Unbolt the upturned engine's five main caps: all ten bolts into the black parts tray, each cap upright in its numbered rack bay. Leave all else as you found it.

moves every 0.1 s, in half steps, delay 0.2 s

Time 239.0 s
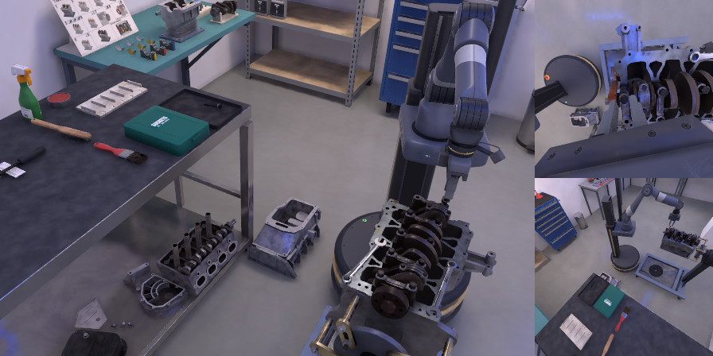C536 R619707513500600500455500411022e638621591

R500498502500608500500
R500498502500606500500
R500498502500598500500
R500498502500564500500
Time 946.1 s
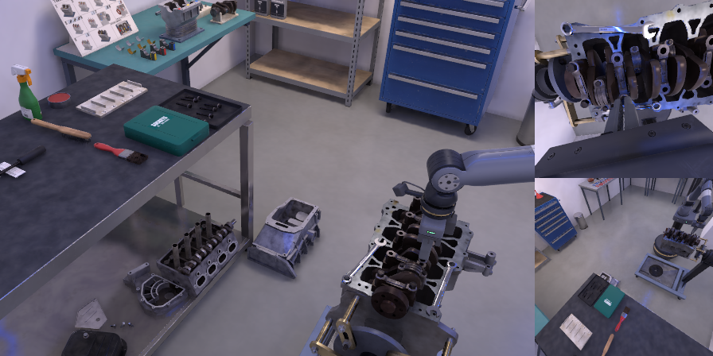C536 R591709460500600500541500591006e671623449

R502498500500606500500
R504498501500610500500
R504498501500608500500
R502500500500610500500
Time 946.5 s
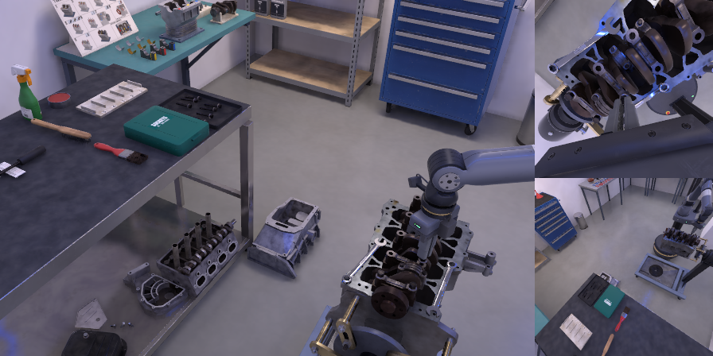C536 R591708460500600500590500544006e671623449

R502500500500610500500
R502498500500608500500
R504498501500610500500
R504498501500610500500
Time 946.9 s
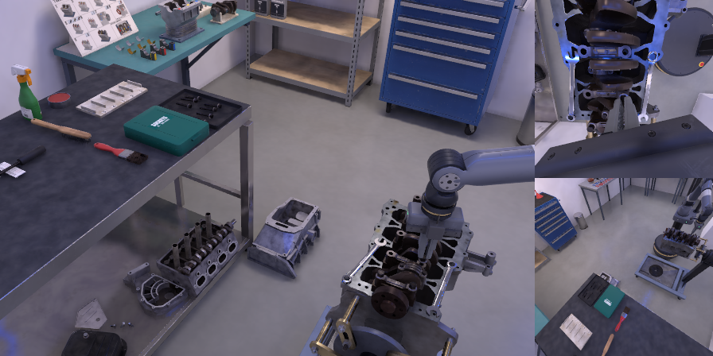C536 R591708460500600500590500456006e671623449

R504498501500610500500
R502498500500608500500
R502500500500610500500
R502500500500610500500
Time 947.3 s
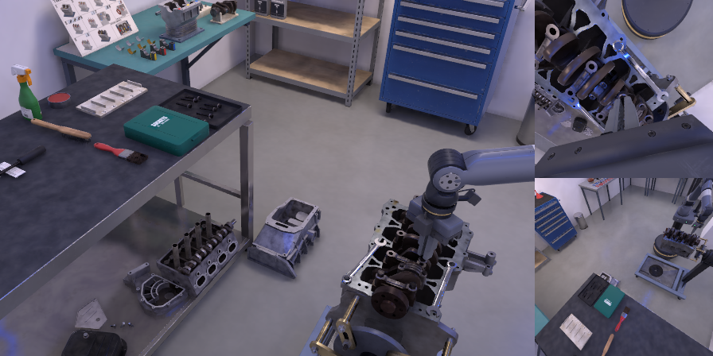C536 R591708459500600500538500408006e671623449

R502500502500610500500
R502498502500610500500
R502498500500610500500
R502498500500610502500
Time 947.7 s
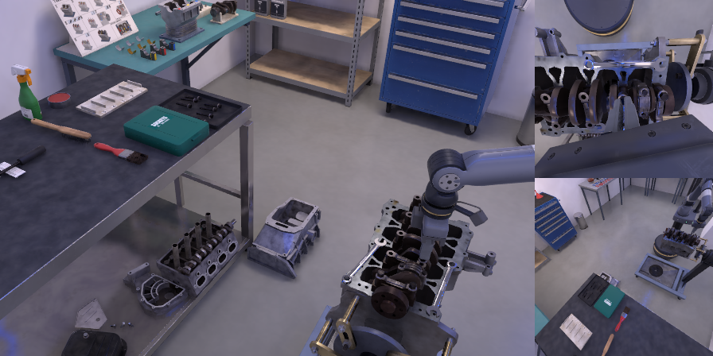C536 R591709460501600500458500409006e670624449

R502498500500610502500
R504498501500610500500
R504498501500610500500
R502498500500610500500
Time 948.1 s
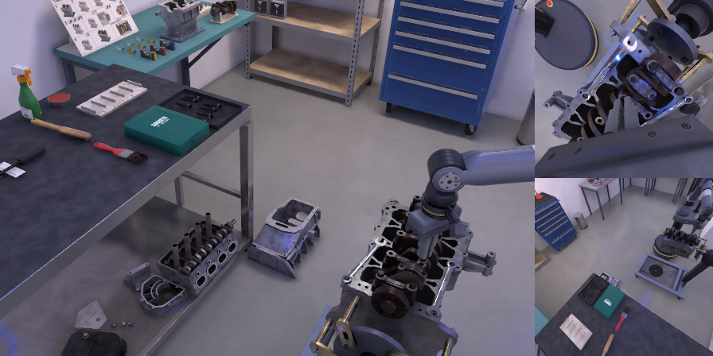C536 R591708460500600500405500469006e671623449

R502498500500610500500
R502498500500610500500
R502498500500608500500
R502498502500608500500
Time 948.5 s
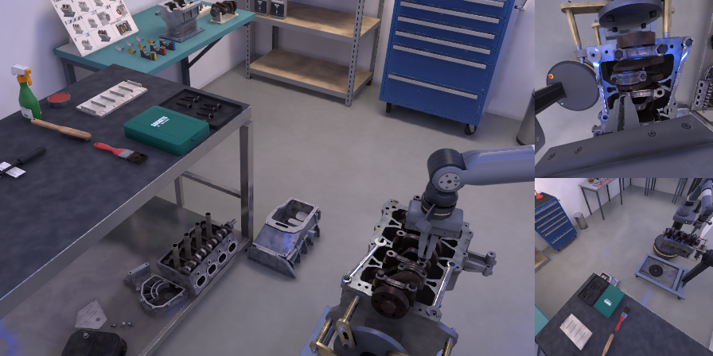C536 R591708459500600500413500549006e670623449

R504500503500610500500
R504500501500604500500
R502504500502564500500
R502508500
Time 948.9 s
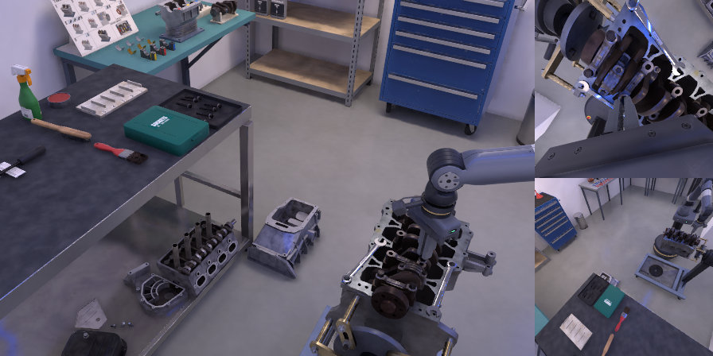C536 R591708460500600499483501599006e670623449

R502514500
R504514501500500502500
R504516503
hold
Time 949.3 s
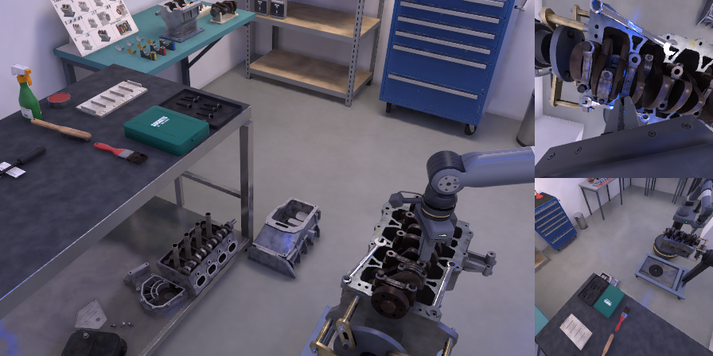C536 R591710460499600500494500600006e670623449

hold
R502516502500484498500
R502516502500464498500
R502514502500432498500
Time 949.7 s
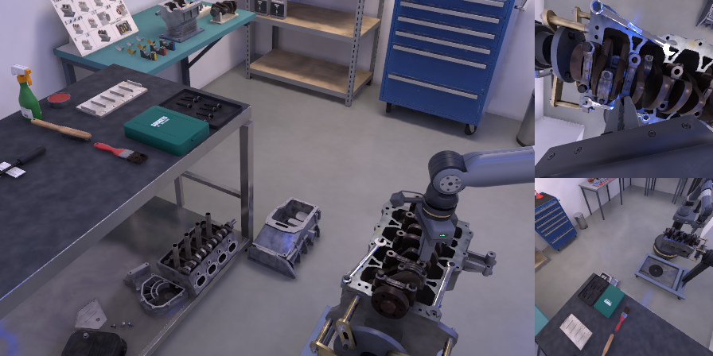C536 R591710460499600500493500600006e670624449

R502514500500404498500
R502516500500392500500
R502516500500388500500
R502516500500388500500
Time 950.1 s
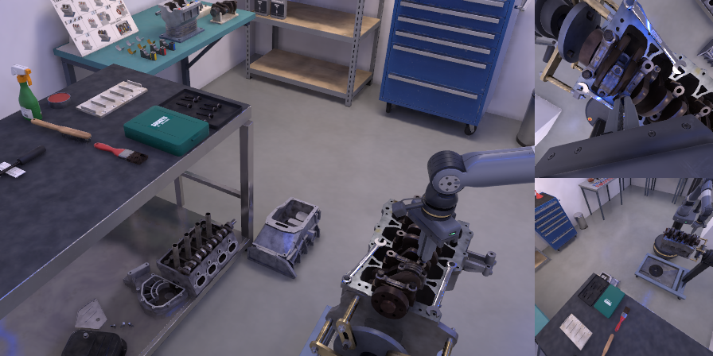C536 R591710460500600500441500581006e670624449

R500516500500388498500
R500516500500388498500
R500516500498388500500
R500516500498388500500
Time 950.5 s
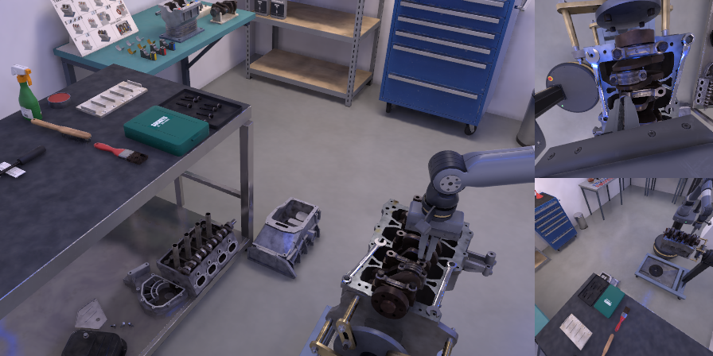C536 R591709460500600501401500512006e670624449

R500516498500388500500
R500516498500390500500
R500516498500388500500
R500514498498388498500
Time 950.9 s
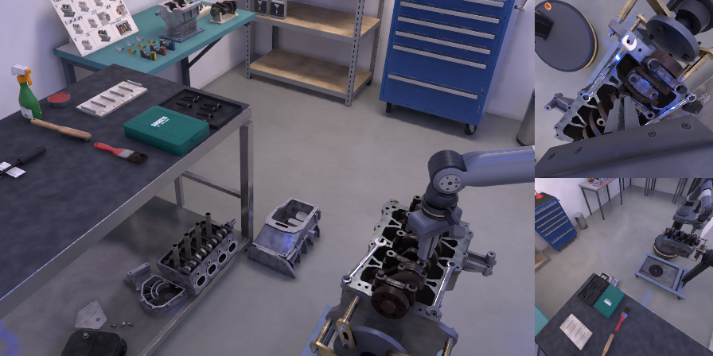C536 R591709460500600500423500436006e670623449

R500514498498386498500
R501514496500386500500
R501514496500388500500
R503514496498388498500
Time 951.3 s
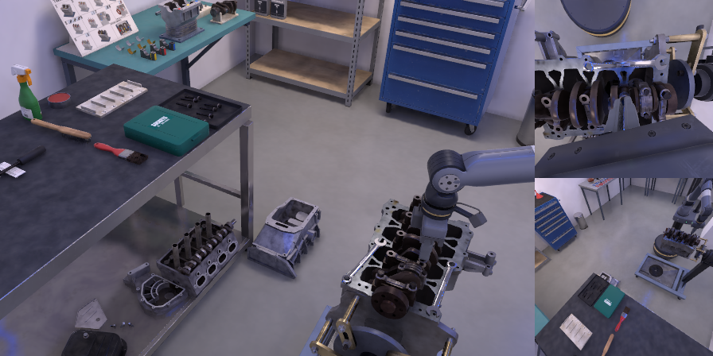C536 R591709460500600500494500400006e670624449

R503514496498388498500
R503514496500388500500
R503514496500388500500
R504514497498386498500
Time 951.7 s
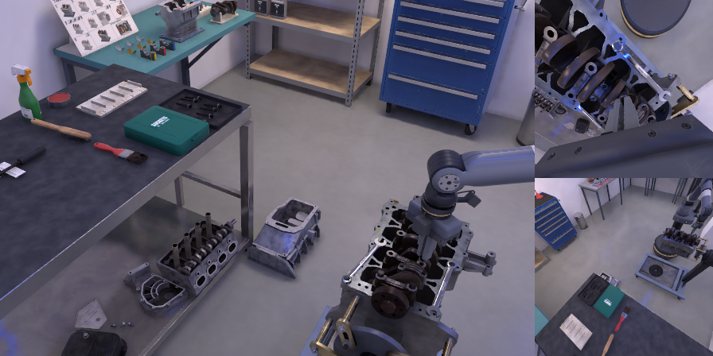C536 R591709460500600500576501435005e670624449

R504514497498386498500
R504514499500388500500
R504514499500388500500
R504514499500388498500
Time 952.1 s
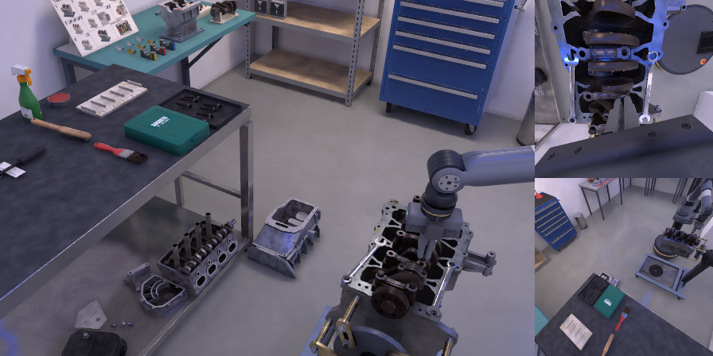C536 R591709460499600500599501512005e670623449

R504514499500388498500
R504514499500388498500
R504514499498394498500
R504514499498434498500
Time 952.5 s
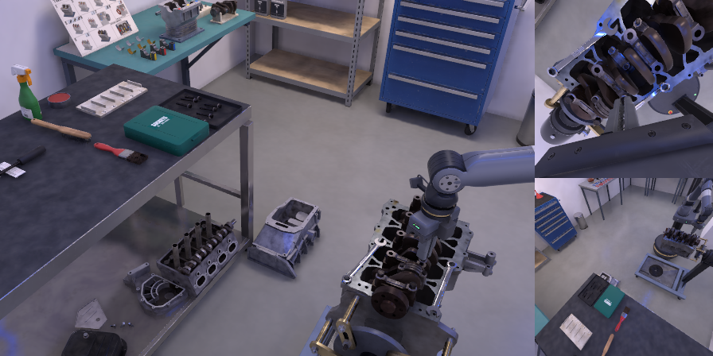C536 R591709460499600501567500574005e670624449

R504514499500474500500
R504514499500494500500
hold
hold
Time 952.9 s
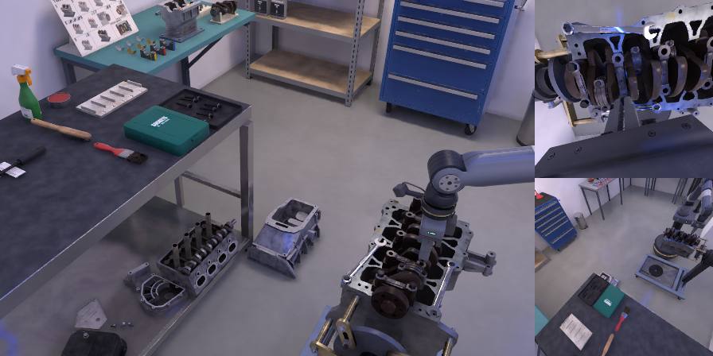C536 R591709460499600500534500594005e671623449

R506502501
R506490501498502498500
R504488501500514498500
R502492500500534500500
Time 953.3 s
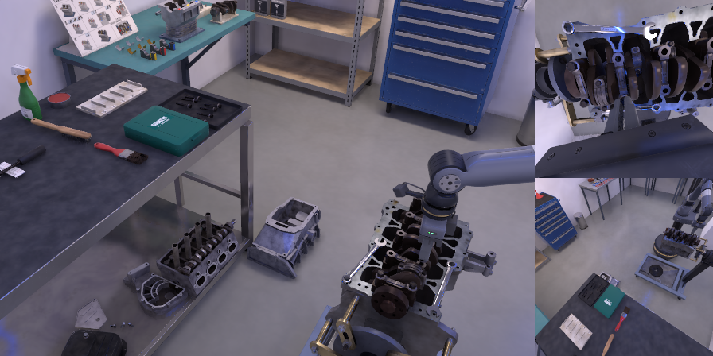C536 R591708460500600500535500594006e671623449

R502500500500566500500
R502500502500594500500
R502498500500608500500
R502498500500608500500
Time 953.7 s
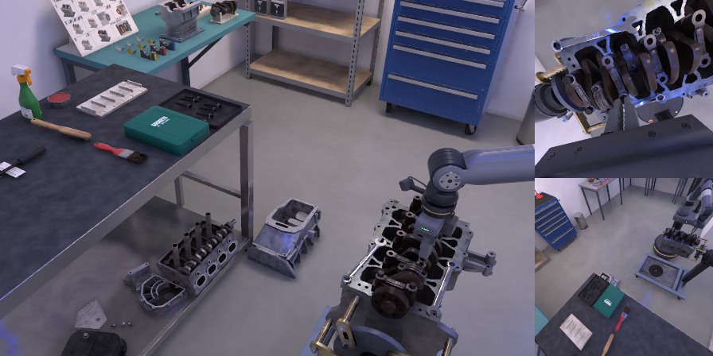C536 R591708460500600500573500569006e671623449

R502498500500610500500
R502498500500610500500
R502498500500610500500
R502498500500608500500
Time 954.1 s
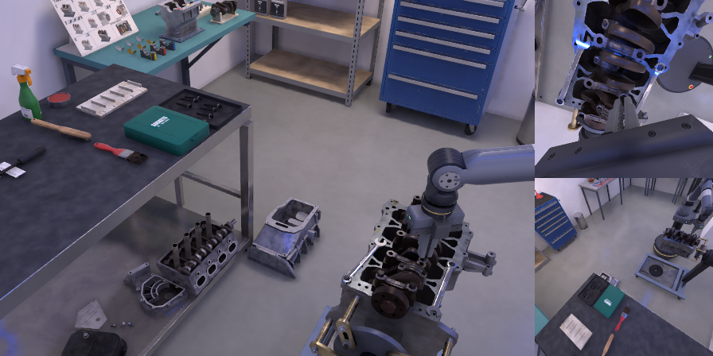C536 R591708460500600500600500494006e671623449

R502500500500610500500
R504500501500610500500
R504498501500610500500
R502498500500610500500
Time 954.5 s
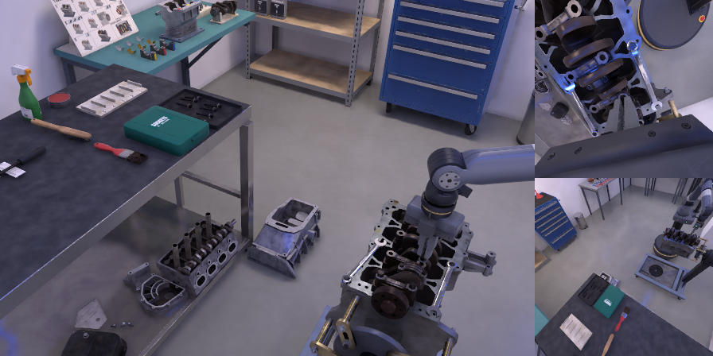C536 R591708459500600500556500417006e671623449

R502498502500610500500
R504498503500610500500
R504498501500610500500
R502498500500610500500
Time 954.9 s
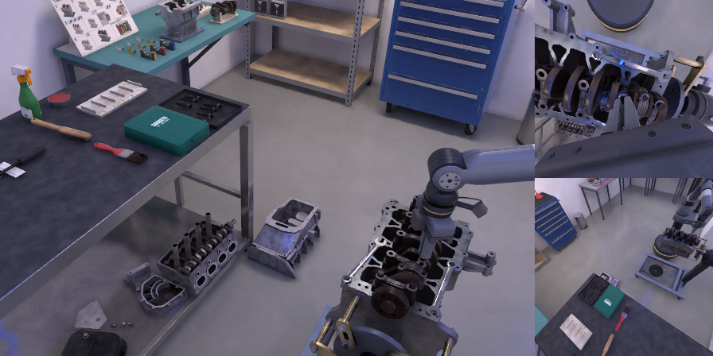C536 R591708460500600500477500403006e671623449

R502500500500610500500
R502500500500608500500
R502500500500610500500
R502498500500610500500
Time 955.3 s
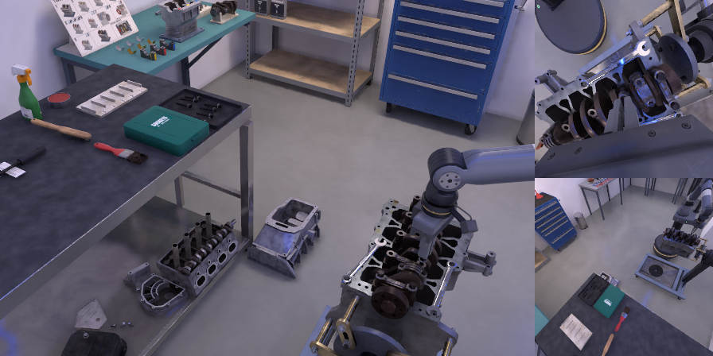C536 R591708460500600500413500450006e671623449

R502498500500610500500
R502498500500610500500
R502498500500610500500
R502500502500610502500
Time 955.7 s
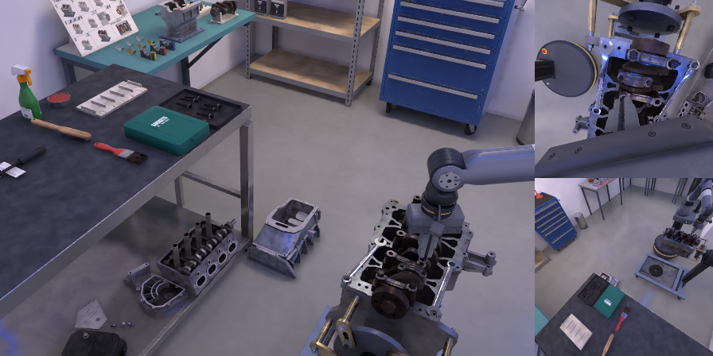C536 R591708460501600500402501520006e670623449

R502500502500610502500
R504498501500608500500
R504498501500610500500
R502498500500604500500
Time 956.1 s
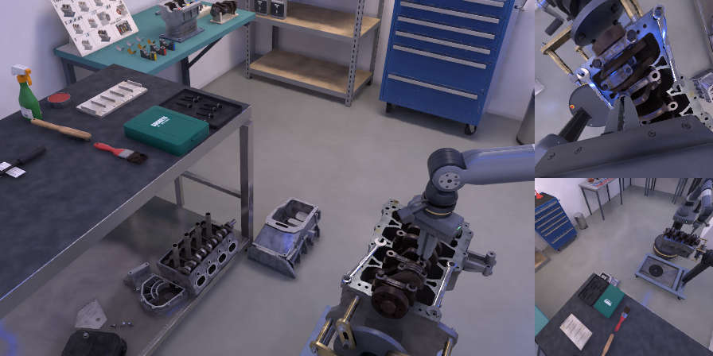C536 R591708460500600500456500590006e671623449

R502504500500564500500
R502510500500522500500
R504514501
R504514501500500500500
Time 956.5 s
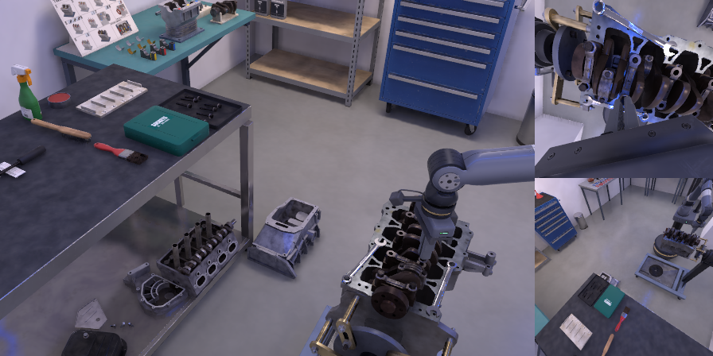C536 R591709460500600500494500600006e670624449

R504516501
hold
hold
R504516501500484498500
R504516501500464498500
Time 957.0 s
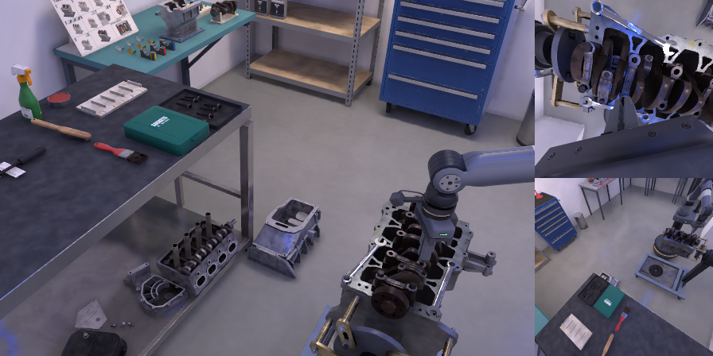C536 R591709460499600500494500600006e670623449

R504516503500432498500
R504516503500404498500
R504516503500392498500
R502516502500388498500
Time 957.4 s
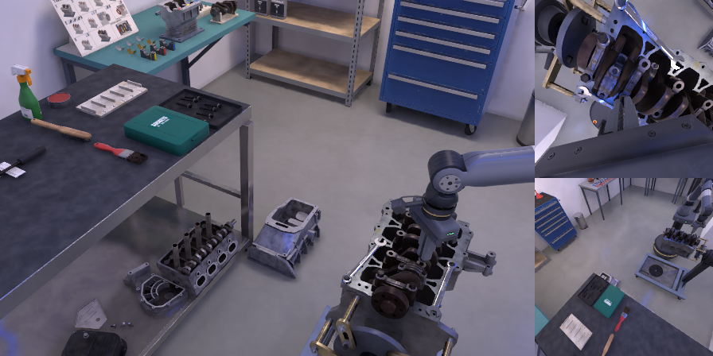C536 R591709460500600500450500587006e670624449

R502516502500388500500
R502516502500390500500
R502516502500388498500
R500516502500388498500
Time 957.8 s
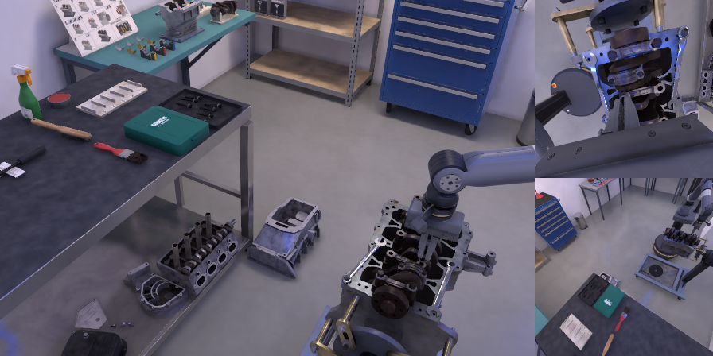C536 R591709460499600500403499522006e671623449

R500514500500388500500
R500514500500390500500
R500514500500388500500
R500514500500388500500
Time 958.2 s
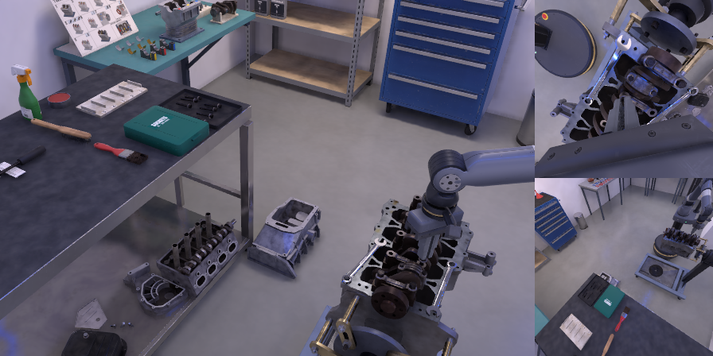C536 R591709460500600500417500445006e670623449

R500514498500388500500
R500514498500388500500
R500516498500388498500
R500516498500386498500
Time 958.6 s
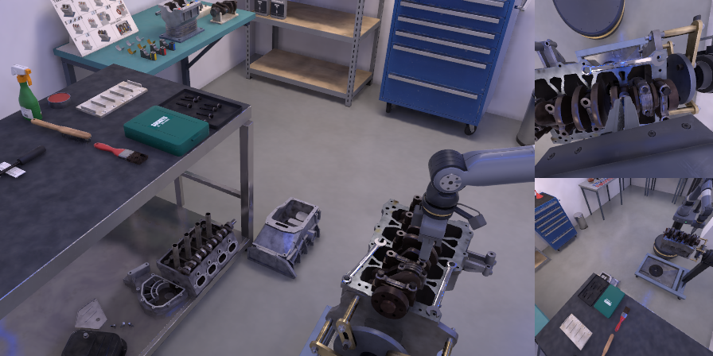C536 R591709460499600500483500401006e671623449

R501516496498386498500
R503514496498388500500
R503514496500386500500
R503514496500388500500
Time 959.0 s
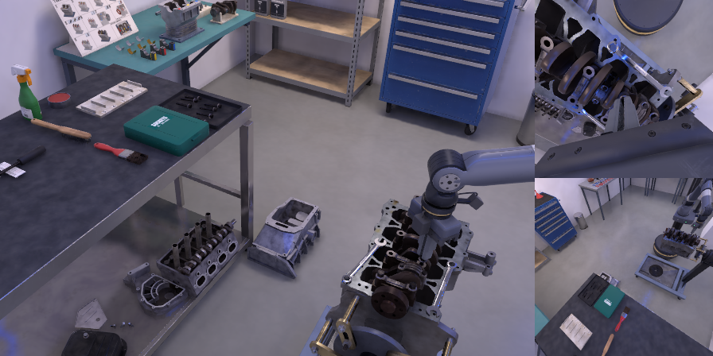C536 R591709460500600500561500421005e670623449

R503516496500390498500
R503516496500390498500
R503516496498386498500
R504516497498386498500
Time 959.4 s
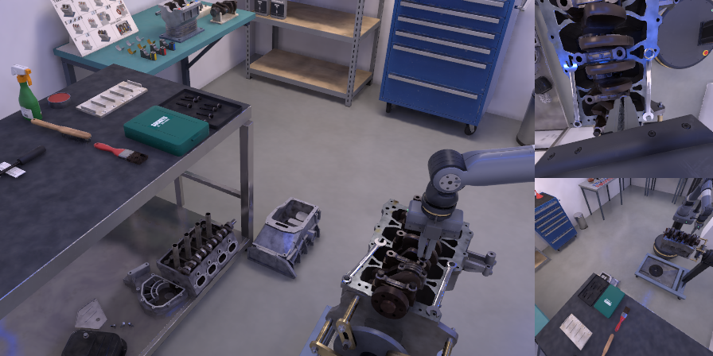C536 R591709460499600501600501491005e670623449

R504516497500388500500
R504516499500388500500
R504516499498388498500
R504516499498398498500
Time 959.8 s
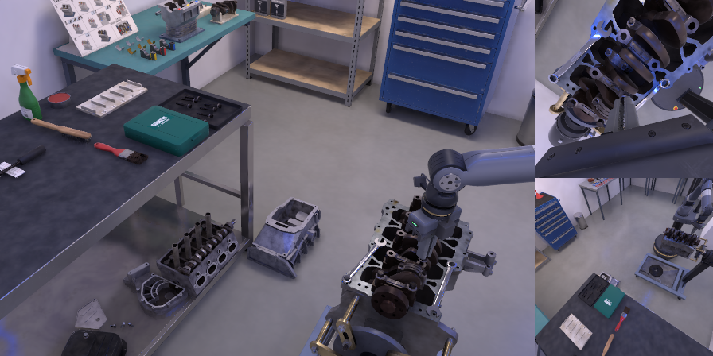C536 R591709460499600501574500567005e671623449

R504516499500434498500
R504516499500474498500
hold
hold
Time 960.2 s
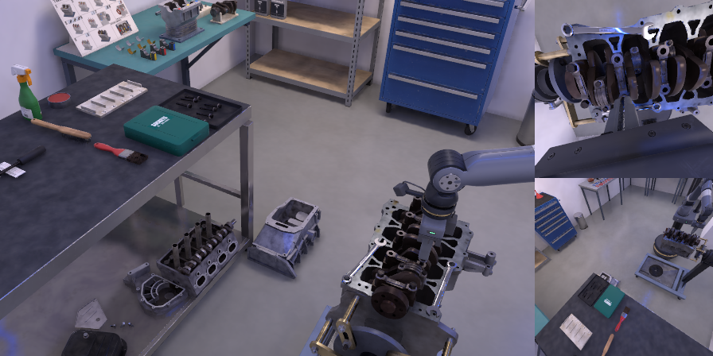C536 R591709460500600501534500594005e670624449

R504504499
R504494501498502500500
R504490501500514500500
R504492501500534500500
R502496500500566500500
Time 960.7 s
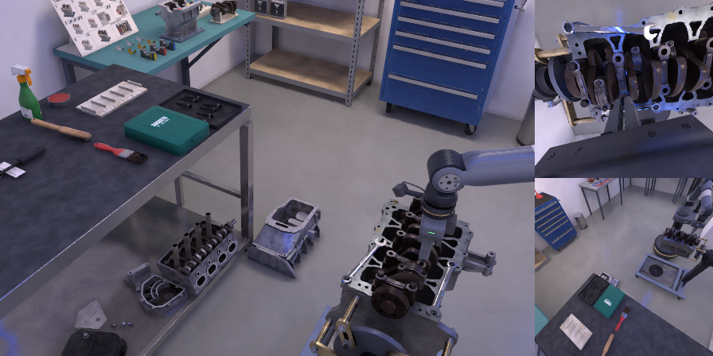C536 R591708460500600500535500594006e671623449

R502498500500594500500
R502498500500606500500
R502500500500610500500
R502500500500610500500
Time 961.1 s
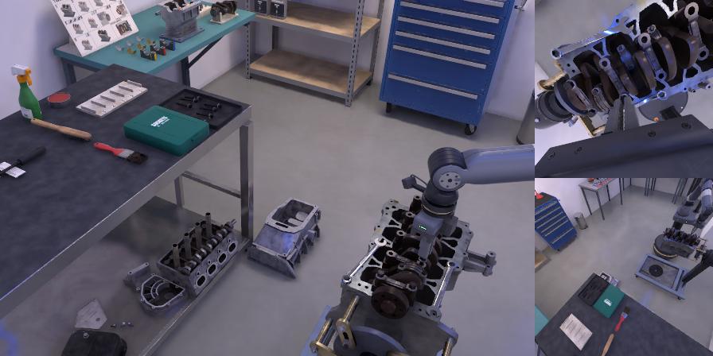C536 R591708460500600500579500562006e671623449

R502498500500608500500
R504498501500610500500
R504498503500610500500
R502498502500608500500
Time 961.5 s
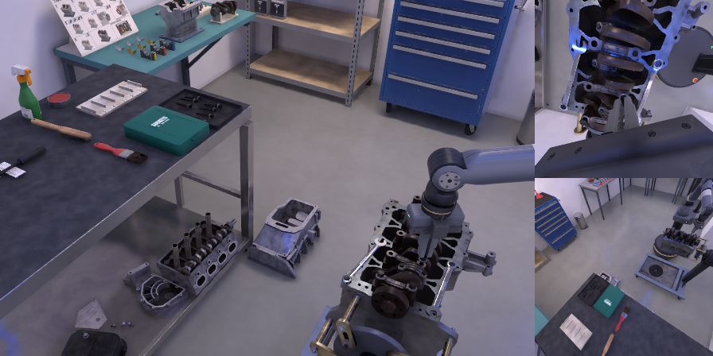C536 R591708460500600500597500474006e671623449

R502500500500610500500
R504500499500610500500
R504498501500610500500
R502498502500610500500
